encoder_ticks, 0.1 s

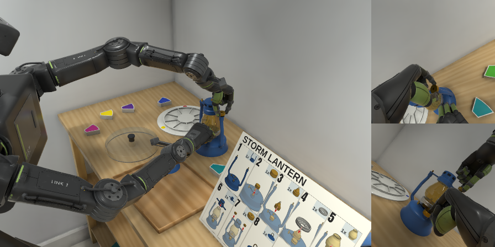R joints 61 -2 -75 55 -160 5 -142, 621 214 69, 43 55 -72, 45 56 70, 0, tips 21 44 81, 17 48 124, 6 44 74, -10 40 66, -22 38 60. L joints 101 21 -100 58 67 -79 75, 680 200 186, 0 0 -100, -82 -57 0, 8, tips 14 -31 124, 18 -63 125, 7 -44 73, -10 -41 65, -22 -40 59. Torso joints 361. Base. Camera 483 -962 870, 5 85 -53, 100 -7 -2
2742,2022,1193,2672,224,2108,436,0,21,44,81,17,48,124,6,44,74,-10,40,66,-22,38,60,3201,2285,910,2713,2806,1146,2898,8,14,-31,124,18,-63,125,7,-44,73,-10,-41,65,-22,-40,59,361,0,0,2048

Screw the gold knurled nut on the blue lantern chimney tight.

2736,2016,1183,2650,225,2103,434,0,21,44,81,20,32,117,6,44,74,-10,40,67,-22,39,60,3200,2284,910,2709,2807,1148,2895,0,10,-46,121,22,-49,121,7,-44,73,-10,-41,65,-22,-40,59,360,0,0,2048
